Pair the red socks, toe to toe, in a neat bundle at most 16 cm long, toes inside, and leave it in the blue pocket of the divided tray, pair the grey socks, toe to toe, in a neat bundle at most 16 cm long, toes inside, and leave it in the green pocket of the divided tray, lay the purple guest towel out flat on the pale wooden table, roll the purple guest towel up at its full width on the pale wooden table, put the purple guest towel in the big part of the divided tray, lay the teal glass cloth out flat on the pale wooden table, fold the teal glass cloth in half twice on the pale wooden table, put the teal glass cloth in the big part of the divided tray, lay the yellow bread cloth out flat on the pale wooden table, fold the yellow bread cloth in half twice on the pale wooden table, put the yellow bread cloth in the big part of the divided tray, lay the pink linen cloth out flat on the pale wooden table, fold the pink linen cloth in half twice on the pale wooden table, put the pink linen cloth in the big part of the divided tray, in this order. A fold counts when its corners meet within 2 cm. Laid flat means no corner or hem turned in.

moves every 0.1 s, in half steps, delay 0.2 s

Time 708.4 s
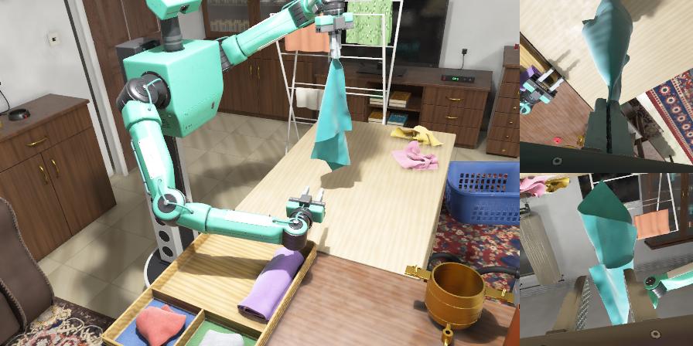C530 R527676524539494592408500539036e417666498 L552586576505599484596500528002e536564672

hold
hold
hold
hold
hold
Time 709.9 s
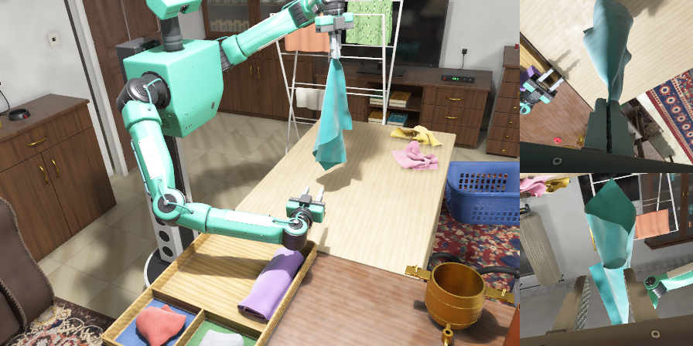C530 R527676524539494592408500539036e417666498 L552586576505599484596500528002e536564672

hold
R490496510498506500500
R477494519495512503500
R462492531489520506500
R455488538488526509500
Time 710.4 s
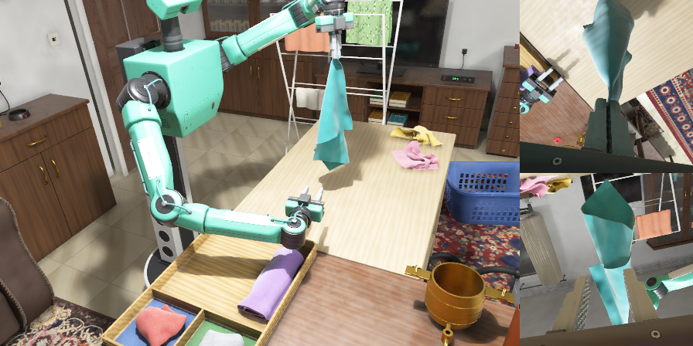C530 R526676526542496590409500543036e412667497 L552586576505599484596500528002e536564672

R454488545488528509500
R461488545488528509500
R470488543486528509500
R480488541488528509500
R485488544490526508500
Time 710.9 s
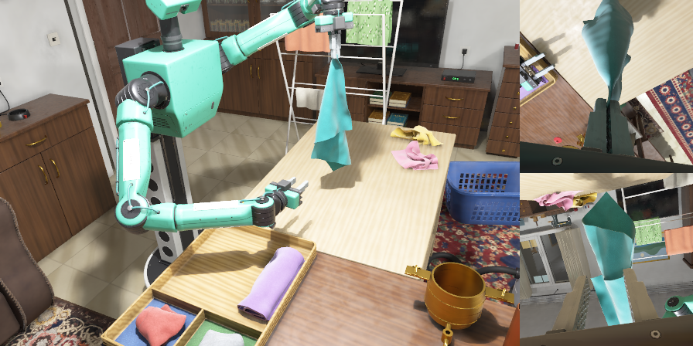C530 R516674536563510577423499563036e389664490 L552586576505599484596500528002e536564672

R490488549491524508500
R495486552491522508500
R499486553493520508500e523430462 L499498504
R500490539495514505500e530436467
R501494524499508504500e524456480 Le498496498
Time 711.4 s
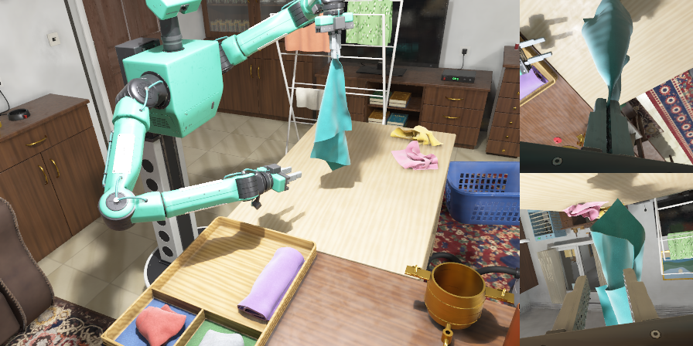C530 R514671549577521561438500578036e385651483 L552586576505599484596500528002e536564672

R500496518498504502500e524468487
R503494526498504502500e541446481
R504496528498504502500e558414473
R501494516498504502500e558394475
R499494513e552408485
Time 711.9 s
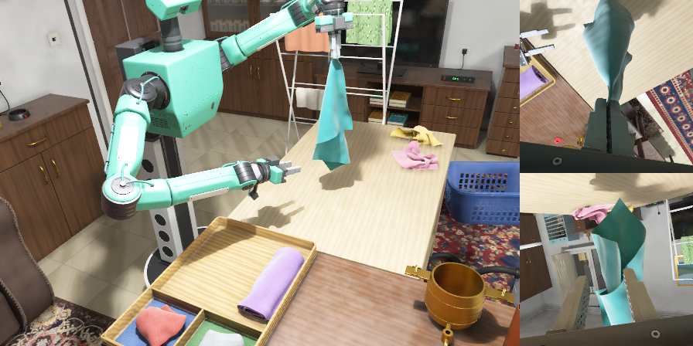C530 R515670554579523556442499582036e394635477 L551586576505599484596500528002e536563672

R497496515498504502500e543434493
R497496517498506502500e545444499
R507494531497510505500e571428507
R515490550495514507500
R518492555493516508500
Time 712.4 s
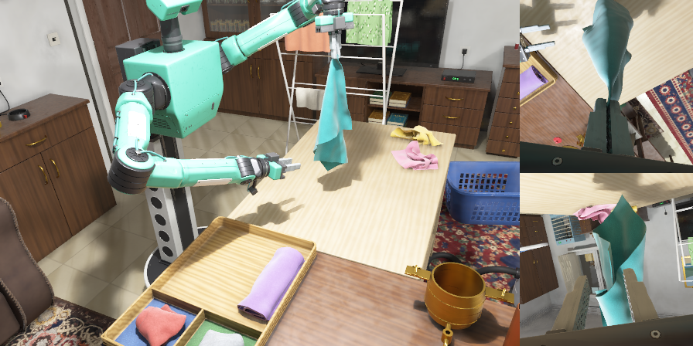C530 R515669558582525552447499585036e407615475 L551586576505599484596500528002e536564672

R515498544493516508500
R510496527495510505500
hold
R498498502
hold
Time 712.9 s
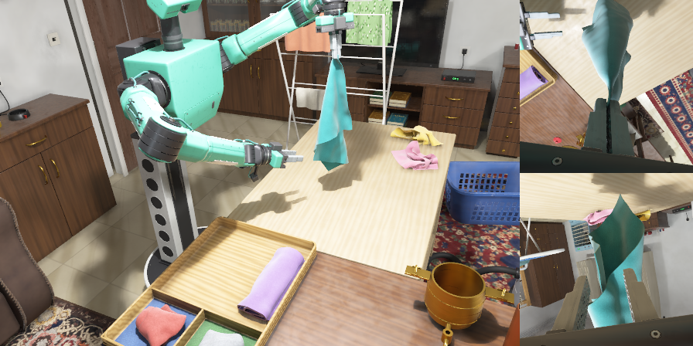C530 R519668567585531542456500590036e425601480 L552586576505599484596500528002e536563672

hold
hold
hold
hold
hold
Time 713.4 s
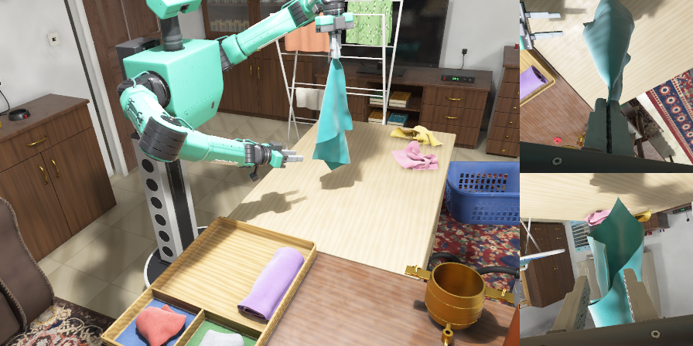C530 R519668567585531542456500590036e426601480 L552586576505599484596500528002e536563672

hold
hold
hold
hold
hold
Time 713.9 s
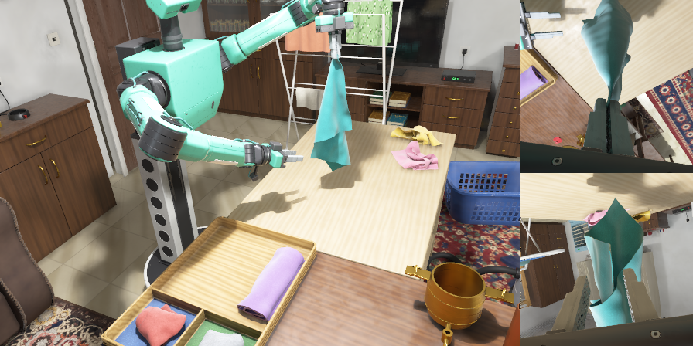C530 R519668567585531542456500590036e426601480 L552586576505599484596500528002e536563672

R503500505
R510502508
R517506513
R522508518500500500503
R526510517
R526508515500502498496
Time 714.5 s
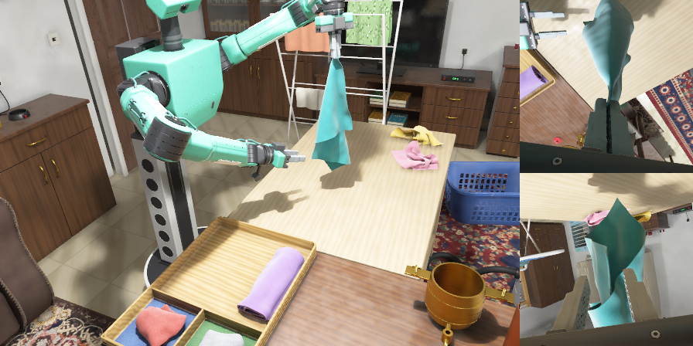C530 R522669569585531542456500590039e430602482 L552586576505599484596500528002e536563672

R524508515
R525508519
R524508517
R524508515e530502518
R522508516e528506518
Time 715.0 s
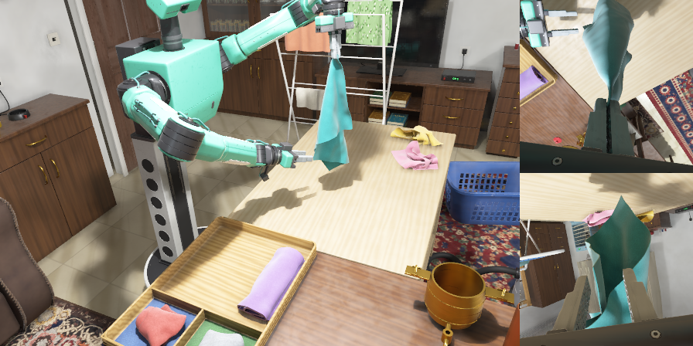C530 R529672573586531542456500590035e437605486 L552586576505599484596500528002e536563672

R522506518500500500503e526508517
R519506514
R514502509500500500497
R505500505
R501498504
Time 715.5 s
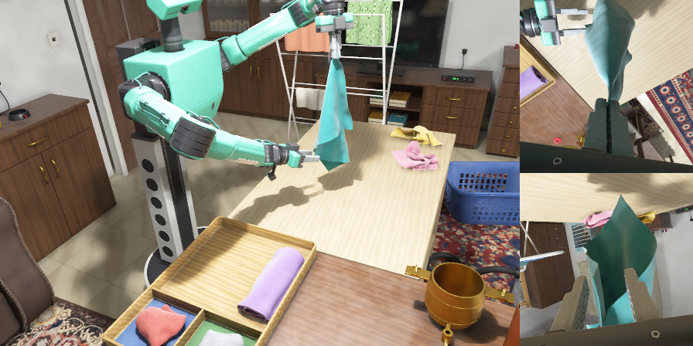C530 R535674576586531542456500590036e443606490 L552586576505599484596500528002e536563672

hold
hold
hold
hold
hold
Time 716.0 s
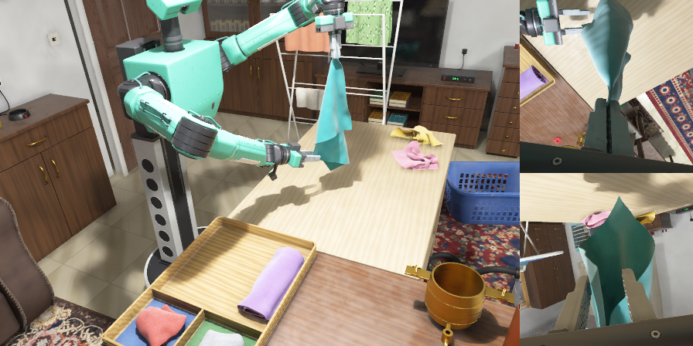C530 R535674577586531542456500590034e443606490 L552586576505599484596500528002e536563672

hold
R498500498
hold
hold
hold
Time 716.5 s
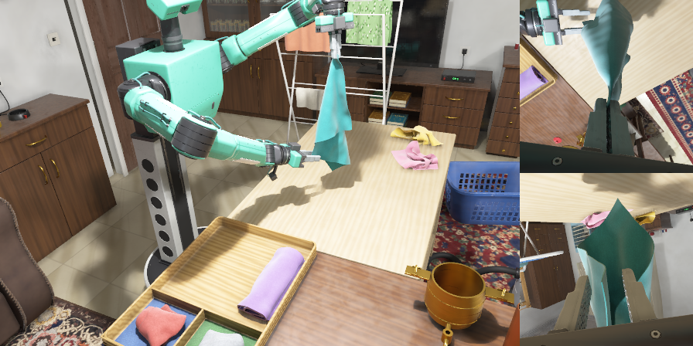C530 R535674576586531542456500590034e443606490 L552586576505599484596500528002e536563672

hold
hold
hold
hold
hold
hold
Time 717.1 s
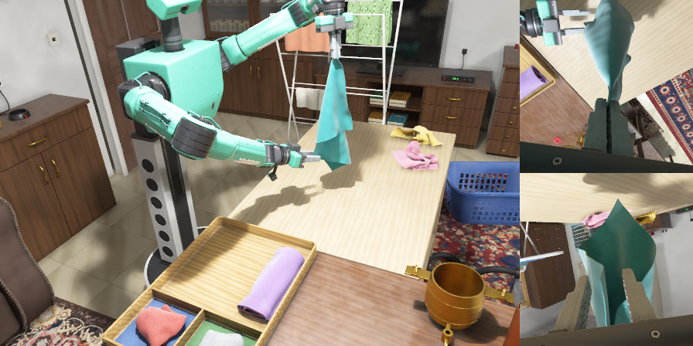C530 R535674576586531542456500590034e443606490 L552586576505599484596500528002e536563672

hold
hold
hold
R498498500500500500488
hold
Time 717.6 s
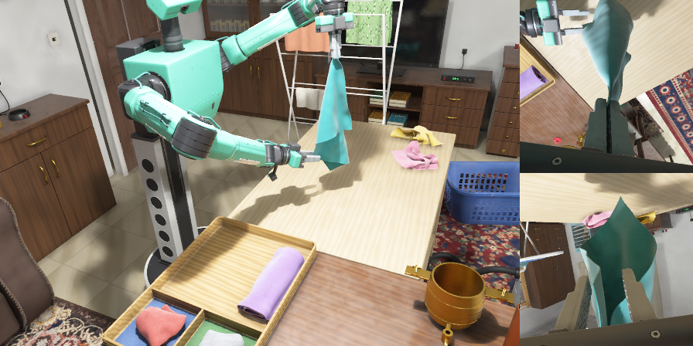C530 R535674576586531542456500590034e443606490 L552586576505599484596500528002e536563672

hold
hold
R498498502500500500488
hold
R498498502500500500491
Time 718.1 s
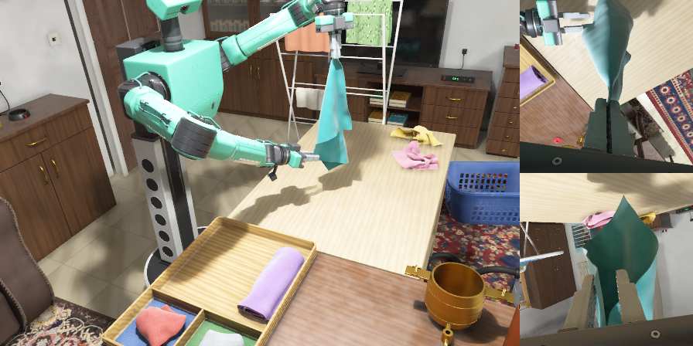C530 R535674576585531542456500590009e443606490 L552586576505599484596500528002e536563672

hold
hold
hold
hold
hold
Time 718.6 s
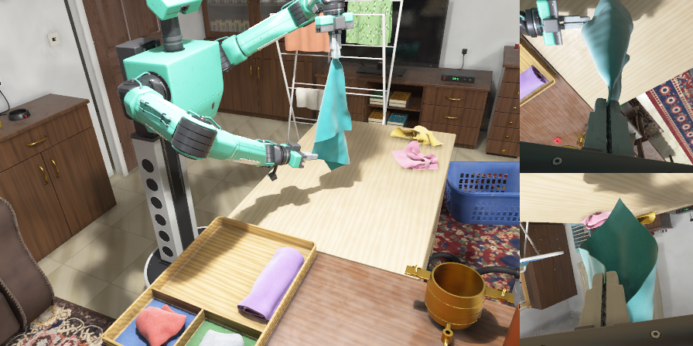C530 R535674577585531542456500590002e443606490 L552586576505599484596500528002e536563672

hold
hold
hold
hold
R500494498498496500500 L497498503500508500500
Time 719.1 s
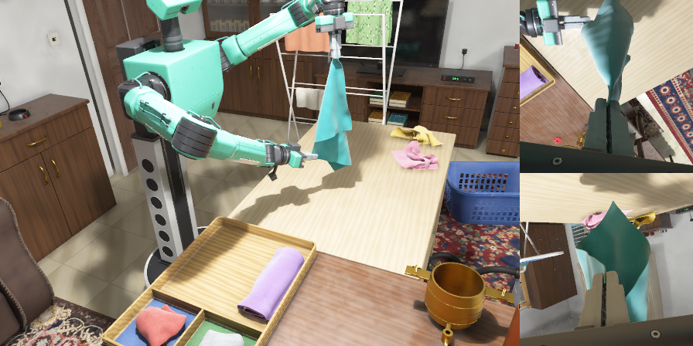C530 R535674577585531542456500590002e443606490 L552586576505599484596500528002e536563672

R501492494495492503500 L497498503498516500500
R502490491493488508500 L495498503498524500500
R502490491492486510500 L493498504498530500500
R504490489490484510500 L491498504500536500500
R505488487490482510500 L489500504500536502500
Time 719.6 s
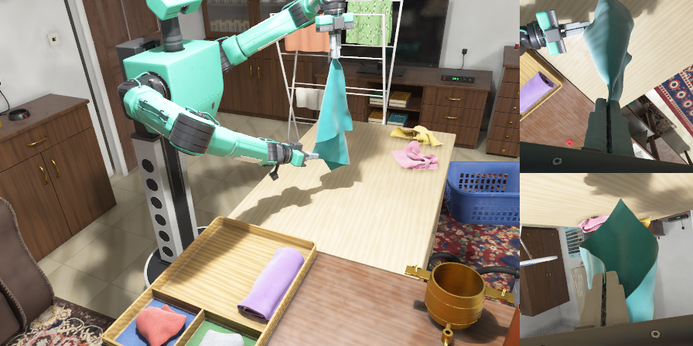C530 R536673575581536547449501586002e442601490 L551586576502598482599500513002e536565673

R505488487490482510500 L487500505498536502500
R505488487490482510500 L487502505498534500500
R508488488490482510500 L485502507498536500500
R508488490490482512500 L484502510498536500500
R508488490490482512500 L484502510498536500500
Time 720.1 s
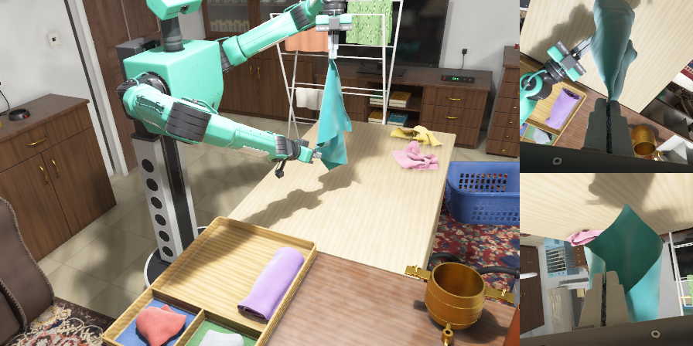C530 R538671571569548555436504577002e441594490 L548587577496598482598501481002e538568673

R509488492490482510500 L484504512500534500500
R509488492490482510500 L482504512500534500500
R510486492490482510500 L480504510500534500500
R511486494490482510500 L482506510498536500500
R511488494492482510500 L482506510498536500500
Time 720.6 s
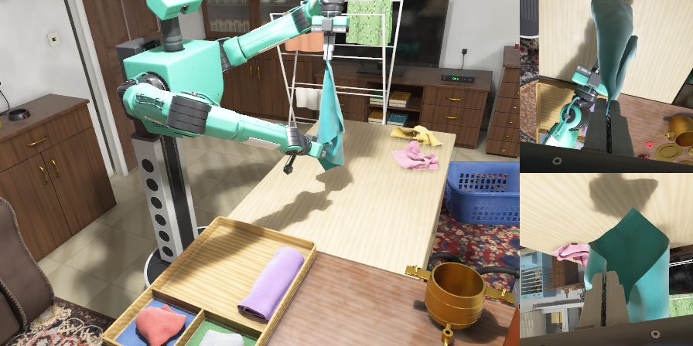C530 R541668568554559560425503566002e442590491 L544588580490598483587501451002e539571674

R510490492490482508500 L482506510498534502500e502506500
R512490491488482509500 L480506510500534502500e498494502
R514488491482478504500 L478508511502536500500e497488503
R516488490480476500500 L476508513502536500500e498492500
R519490492477474499500 L474512514502534502500e498494502
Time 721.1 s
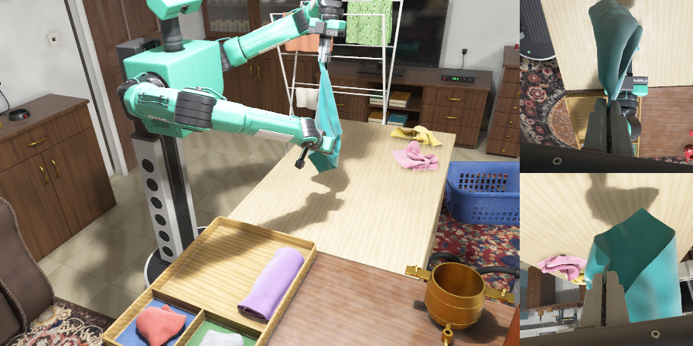C530 R545665566539569561414503552002e447588495 L540590582485598487568501426002e539571675

R521490493477474497500 L475514516502532502500e497492503
R523490495477472497500 L471518516502534502500e499500504
R526490497477474497500 L469522517502534502500
R528490496475474497500 L467524517502534502500
R528492498475474497500 L467526517502534502500e503506503
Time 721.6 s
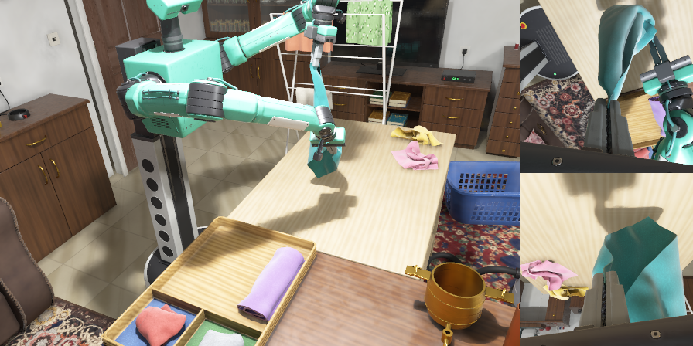C530 R551663563527580553405513528002e455585503 L533595586481598494542503409002e539570677

R528490498477474499500 L465528520502534502500e497494507
R528488498477474499500 L463528520502534500500e499500506
R526486498477474497500 L461530519502534500500e505512503
R524486497477474497500 L461532519502534502500
R520488496477474497500 L463532520502534502500
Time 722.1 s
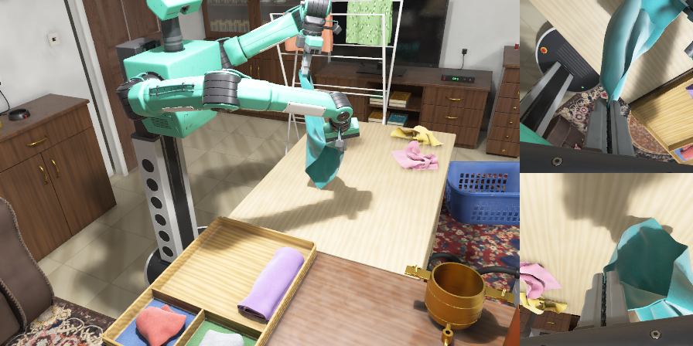C530 R559661563517590541402518502002e464584514 L525603591480598502513505401002e540571680

R518488496477474497500 L465532520502534502500
R518484496479472496500 L463530518504532501500
R518482496480472494500 L461530517504530499500
R516482499483470489500 L465532516503524497500
R516482501489470488500 L469532517503518497500
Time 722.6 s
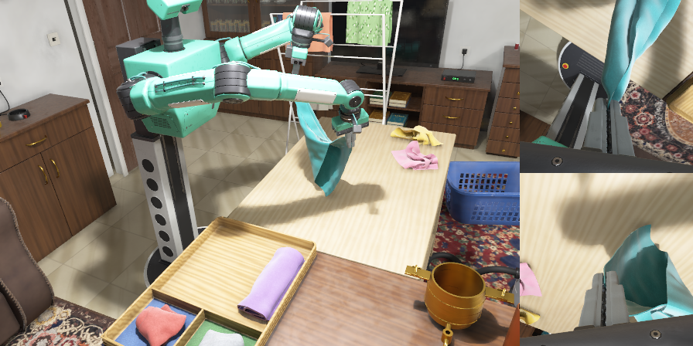C530 R564658561512596526405518475002e470582524 L516611596481598511484508402002e541576679

R516482501493470487500 L467534517503516497500
R516482501493468485500 L463536518503516495500e502508500
R515478501493468485500 L461538521503514495500e502508500
R511474504493468485500 L459536521503514495500e504510499
R511472502493470485500 L460540523503516497500e505516497
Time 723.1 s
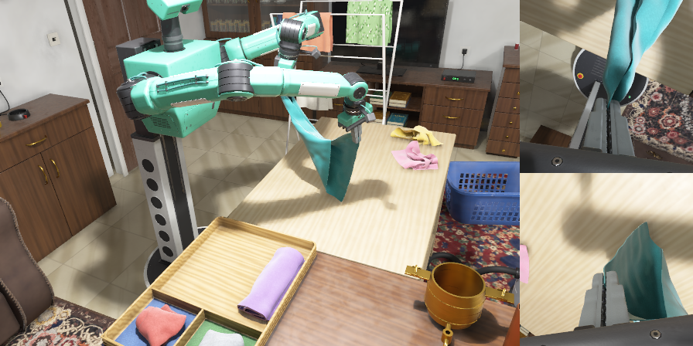C530 R569653562516596522419526448002e472582527 L508621600487598516470511405002e542579680

R511474502493468485500 L459544521503516497500
R511474502493468485500 L459548521503514497500
R509472504491468486500 L459548519503514495500
R507472505491470486500 L459546521503516495500
R505472505493470487500 L458546523503516497500
